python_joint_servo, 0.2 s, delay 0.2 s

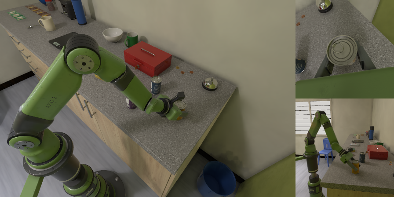R joints -12 39 111 144 28 11, 542 167 39, 70 36 -62, 46 -89 0, 52. Camera 344 -263 603, 6 67 -74, 100 -7 2
arm.servo_j([-0.215, 0.688, 1.942, 2.507, 0.490, 0.184])
arm.gripper.move(0.052)

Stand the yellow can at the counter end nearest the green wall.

arm.servo_j([-0.215, 0.595, 1.927, 2.385, 0.385, 0.373])
arm.gripper.move(0.038)
